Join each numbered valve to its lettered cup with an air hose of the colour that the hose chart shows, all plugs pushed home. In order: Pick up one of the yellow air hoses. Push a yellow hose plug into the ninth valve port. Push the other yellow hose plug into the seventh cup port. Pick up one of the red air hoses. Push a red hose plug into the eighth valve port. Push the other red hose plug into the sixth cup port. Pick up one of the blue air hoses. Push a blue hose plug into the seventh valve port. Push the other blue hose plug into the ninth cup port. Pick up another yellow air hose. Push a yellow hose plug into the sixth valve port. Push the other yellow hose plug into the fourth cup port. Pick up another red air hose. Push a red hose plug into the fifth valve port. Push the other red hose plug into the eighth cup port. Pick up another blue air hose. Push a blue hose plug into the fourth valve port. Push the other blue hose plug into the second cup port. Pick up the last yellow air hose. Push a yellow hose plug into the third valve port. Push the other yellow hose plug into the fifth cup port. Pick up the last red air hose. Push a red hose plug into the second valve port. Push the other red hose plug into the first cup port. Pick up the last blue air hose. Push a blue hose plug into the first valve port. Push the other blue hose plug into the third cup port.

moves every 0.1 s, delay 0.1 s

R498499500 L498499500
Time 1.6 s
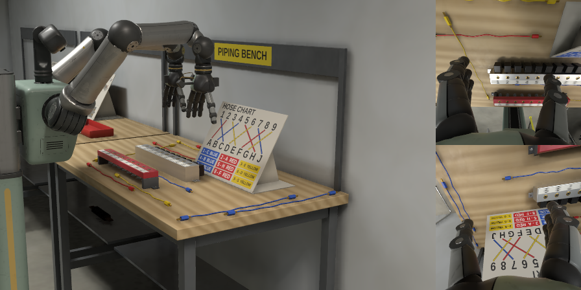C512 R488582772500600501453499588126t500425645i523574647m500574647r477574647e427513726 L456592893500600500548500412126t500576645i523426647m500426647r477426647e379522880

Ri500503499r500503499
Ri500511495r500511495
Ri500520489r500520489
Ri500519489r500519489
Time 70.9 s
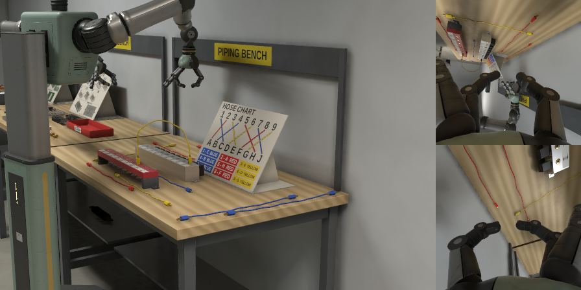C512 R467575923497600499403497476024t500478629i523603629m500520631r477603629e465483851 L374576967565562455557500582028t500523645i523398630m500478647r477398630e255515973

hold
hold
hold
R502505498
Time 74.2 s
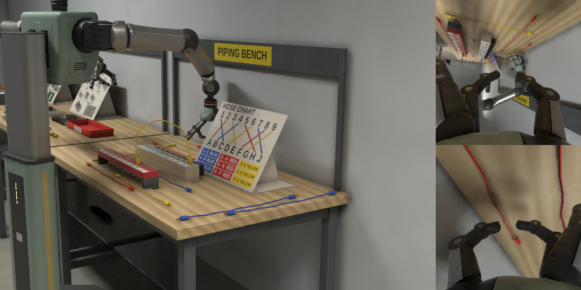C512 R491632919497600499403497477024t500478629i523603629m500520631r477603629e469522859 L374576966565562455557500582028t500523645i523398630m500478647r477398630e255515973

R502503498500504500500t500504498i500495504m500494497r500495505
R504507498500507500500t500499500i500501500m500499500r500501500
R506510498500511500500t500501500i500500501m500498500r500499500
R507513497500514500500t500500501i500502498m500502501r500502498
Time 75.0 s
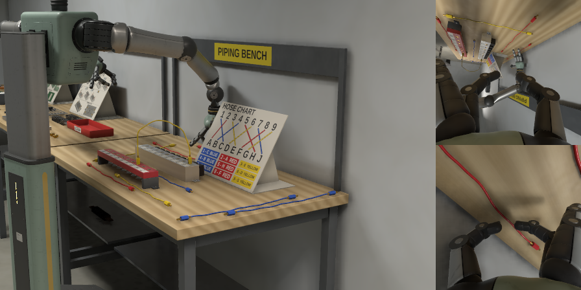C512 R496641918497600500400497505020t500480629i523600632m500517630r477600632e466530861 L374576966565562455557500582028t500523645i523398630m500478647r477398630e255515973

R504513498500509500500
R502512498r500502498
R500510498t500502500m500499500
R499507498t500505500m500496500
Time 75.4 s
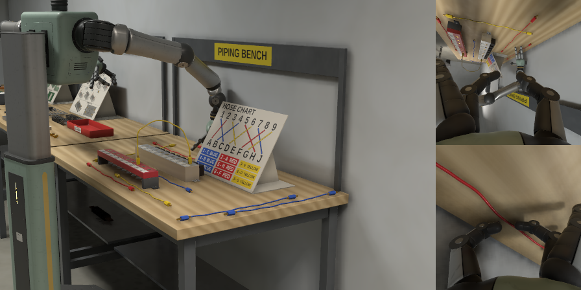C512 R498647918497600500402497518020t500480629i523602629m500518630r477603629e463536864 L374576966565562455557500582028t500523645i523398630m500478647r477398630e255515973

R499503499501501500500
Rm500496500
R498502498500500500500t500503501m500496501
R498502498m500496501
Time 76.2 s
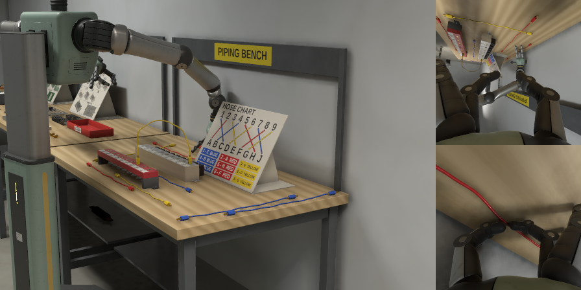C512 R498648918498600501402498519005t500487629i523603629m500509631r477603629e463538864 L374576966565561455557500582028t500523645i523398630m500478647r477398630e255515973

Rt500504500m500495500
Rm500495500
Rt500504500m500495500
R499500497t500501500i500499501m500497499r500499501
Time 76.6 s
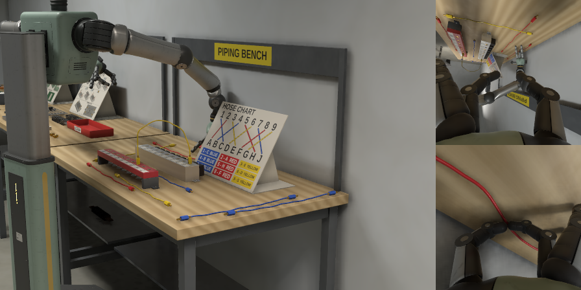C512 R498648918498600501402498519000t500489629i523603629m500506631r477603629e463538864 L374576966565561455557500582028t500523645i523398630m500478647r477398630e255515973

R499497497t500503498i500496504m500494496r500495504
R499487498t500504497i500494505m500493495r500494505
R499475499i500494505r500494505
R496464500i500494505m500493496r500494505
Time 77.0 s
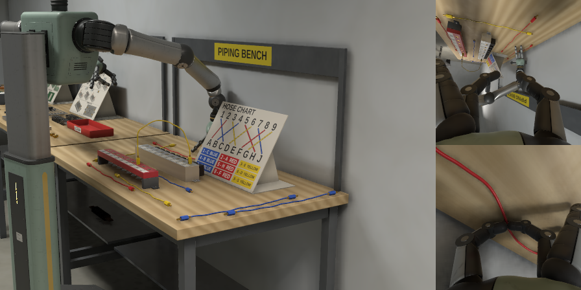C512 R498647918498600501402498519000t500490629i523600632m500506631r477599632e464536863 L374576967565562455557500582028t500523645i523398630m500478647r477398630e255515973

R491462503i500494505r500494505
R483466511i500493505r500493505
R473474517499500499500r500493504
R464482524499500498500e492488515
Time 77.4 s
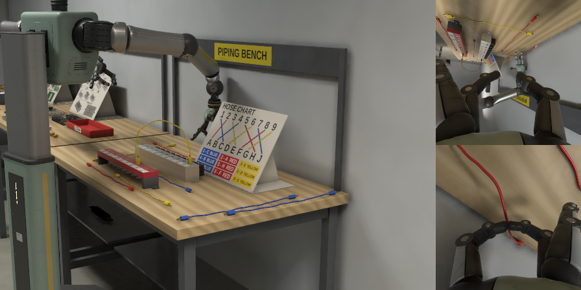C512 R494631921498600501402498519000t500490629i523592638m500505631r477592638e468526859 L374576966565562455557500582028t500523645i523398630m500478647r477398630e255515973

R459487529500500498500i500496502r500495503e489491522
R456491530i500496503r500493504
R456491529499500498500i500495503r500493504
R456492529i500497502r500496502
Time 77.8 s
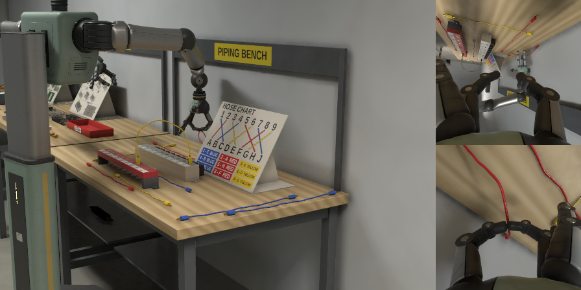C512 R475625935501600500402501519000t500490629i523587641m500505631r477583643e462522869 L374576967565562455557500582028t500523645i523398630m500478647r477398630e255515973

R456492530500500498500i500501499r500497501
R456492530500500498500i500501499
R456491529500500498500r500498501
R456491530500500498500i500498501e465497534
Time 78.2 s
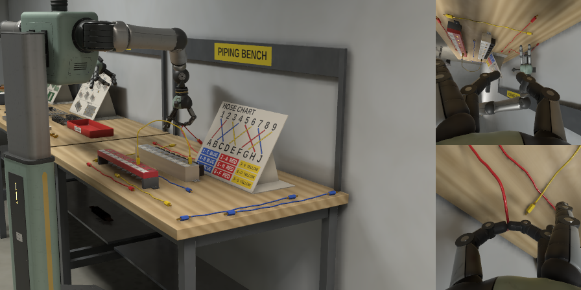C512 R458622947504600499402504519000t500490629i523585642m500505631r477579645e455522879 L374576967565562455557500582028t500523645i523398630m500478647r477398630e255515973

R456491529i500497502e461491534
R459490527500500498500i500497502r500499500
R465489522500500497500i500498501
R479487511500500497500i500500499
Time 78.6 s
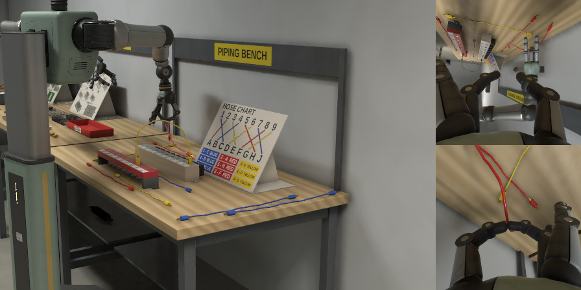C512 R439618960507600499402507519000t500490629i523583643m500505631r477578645e440519892 L374576967565561455557500582028t500523645i523398630m500478647r477398630e255515973

R496485498500499496500i500500499
R514482482499499495500i500498500e512479494
R528480471499500495500i500496502e522472485
R533477467499501494500e522468482
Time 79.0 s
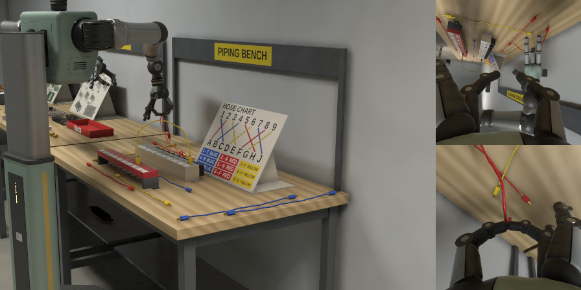C512 R438611959514599498403515518000t500490629i523581644m500505631r477578645e440510892 L374576967565561455557500582028t500523645i523398630m500478647r477398630e255515973

R533474467499500492500e519471482
R531470469498499491500e515471482
R529468470498498490500e508465484
R529469469498497490500e506465483
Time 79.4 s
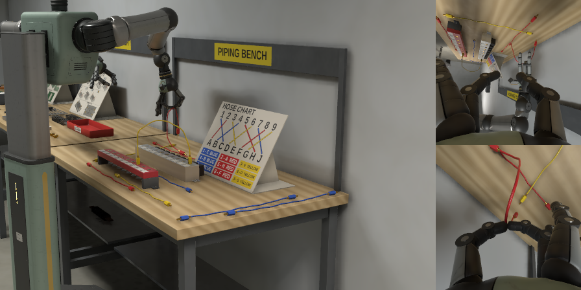C512 R451601947525597496405525518000t500490629i523578645m500505631r477578645e447500884 L374576966565562455557500582028t500523645i523398630m500478647r477398630e255515973

R531470467498496490500
R533473465498494490500
R535475464498493489500
R533478464499492489500
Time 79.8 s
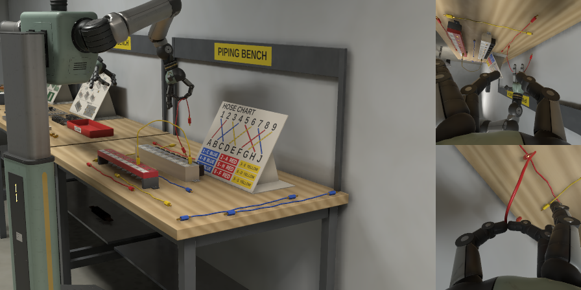C512 R465588933540592496409540511000t500490629i523578645m500505631r477578645e452486874 L374576967565561455557500582028t500523645i523398630m500478647r477398630e255515973

R530481466499492489500e509482474
R526484471500492489500e505484479
R520487476500492489500e505489483
R513491483500495492500e504495489
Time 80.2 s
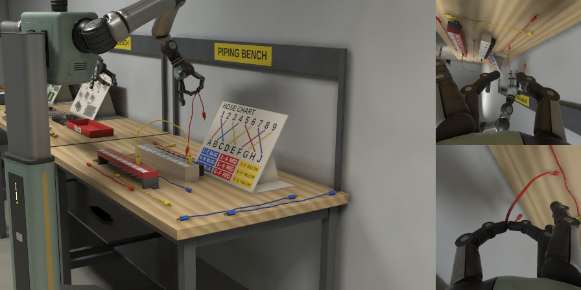C512 R479580919554584501416554499000t500490629i523578645m500505631r477578645e457477862 L374576966565562455557500582028t500523645i523398630m500478647r477398630e255515973

R508495489500497495500e502498494
hold
R501499498
hold
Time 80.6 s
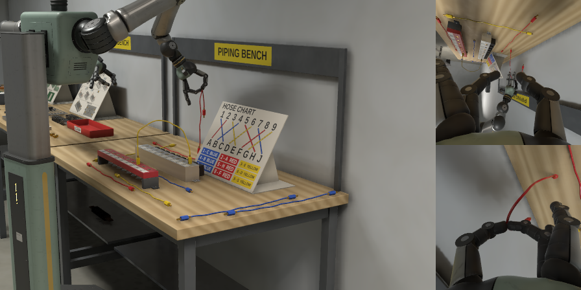C512 R483578915561579505421561495000t500490629i523578645m500505631r477578645e458475858 L374576966565562455557500582028t500523645i523398630m500478647r477398630e255515973

hold
hold
hold
hold
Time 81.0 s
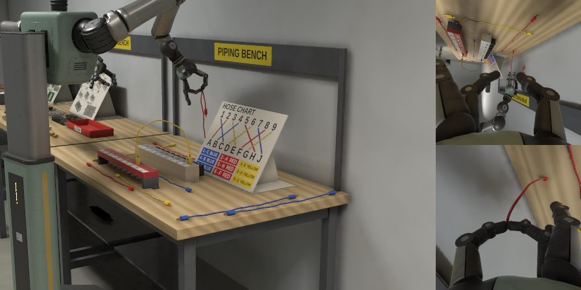C512 R483578915561579505421561495000t500490629i523578645m500505631r477578645e458475858 L374576966565562455557500582028t500523645i523398630m500478647r477398630e255515973

hold
hold
hold
hold
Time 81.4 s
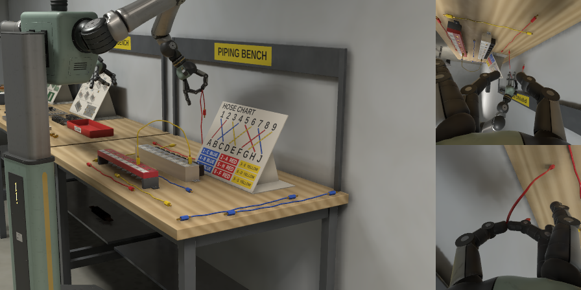C512 R483578915561579504421561495000t500490629i523578645m500505631r477578645e458475858 L374576966565562455557500582028t500523645i523398630m500478647r477398630e255515973

hold
hold
hold
hold
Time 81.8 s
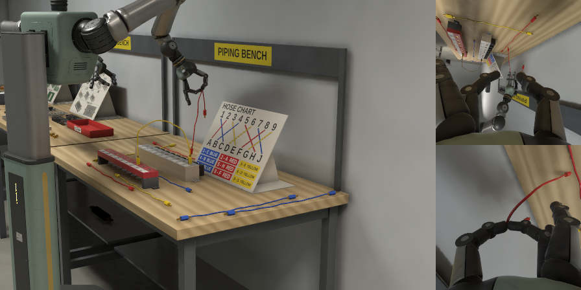C512 R483578915561579505421561495000t500490629i523578645m500505631r477578645e458475858 L374576966565562455557500582028t500523645i523398630m500478647r477398630e255515973

hold
hold
hold
hold
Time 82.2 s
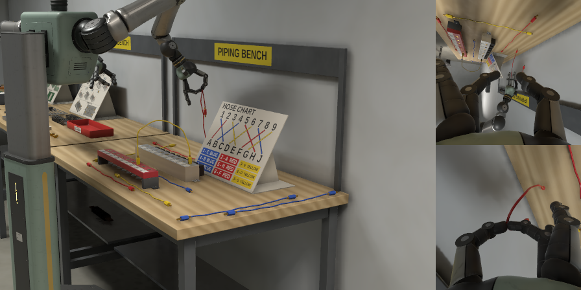C512 R483578915561579505421561495000t500490629i523578645m500505631r477578645e458475858 L374576966565562455557500582028t500523645i523398630m500478647r477398630e255515973

hold
hold
hold
hold
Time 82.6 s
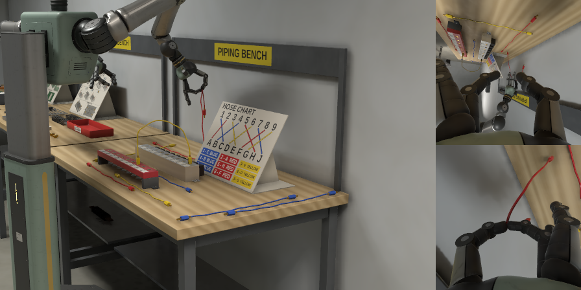C512 R483578915561579505421561495000t500490629i523578645m500505631r477578645e458475858 L374576966565562455557500582028t500523645i523398630m500478647r477398630e255515973

hold
hold
hold
hold
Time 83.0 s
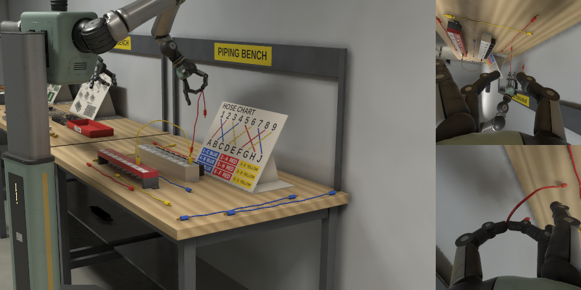C512 R483578915561579505421561495000t500490629i523578645m500505631r477578645e458475858 L374576966565562455557500582028t500523645i523398630m500478647r477398630e255515973

hold
hold
hold
hold
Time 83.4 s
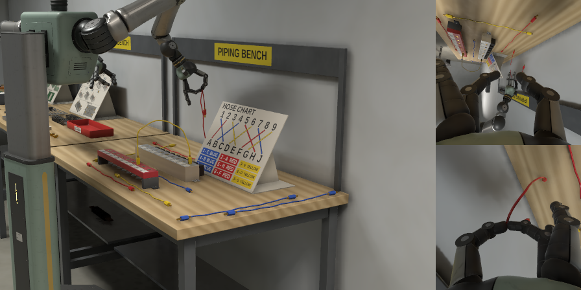C512 R483578915561579505421561495000t500490629i523578645m500505631r477578645e458475858 L374576966565562455557500582028t500523645i523398630m500478647r477398630e255515973

hold
hold
hold
hold
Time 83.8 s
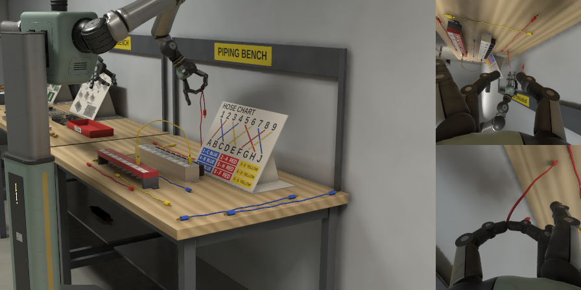C512 R483578915561579505421561495000t500490629i523578645m500505631r477578645e458475858 L374576966565562455557500582028t500523645i523398630m500478647r477398630e255515973

hold
hold
hold
hold
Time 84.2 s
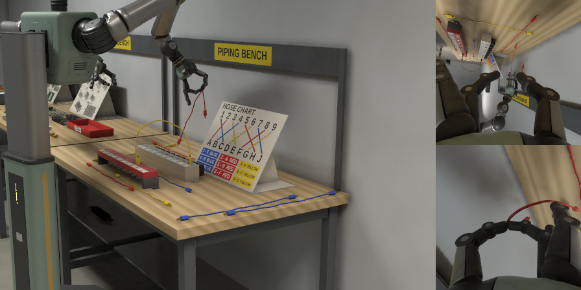C512 R483578915561579505421561495000t500490629i523578645m500505631r477578645e458475858 L374576966565562455557500582028t500523645i523398630m500478647r477398630e255515973

hold
hold
hold
hold
